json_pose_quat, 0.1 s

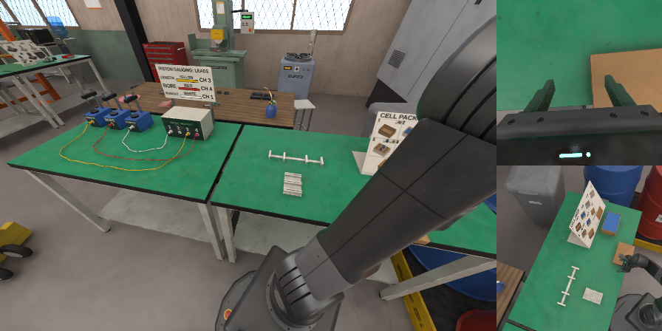R 438 -90 77, 35 17 -92, 42 -91 0, 80. Base. Camera -103 49 602, 59 44 -68, 60 -80 0
{"arm": {"position": [0.438, -0.090, 0.077], "rotation": [0.044, -0.957, -0.212, -0.195], "gripper": 0.080}, "base": [0.000, 0.000, 0.000]}

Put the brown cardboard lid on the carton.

{"arm": {"position": [0.434, -0.097, 0.077], "rotation": [0.077, -0.961, -0.179, -0.197], "gripper": 0.042}}
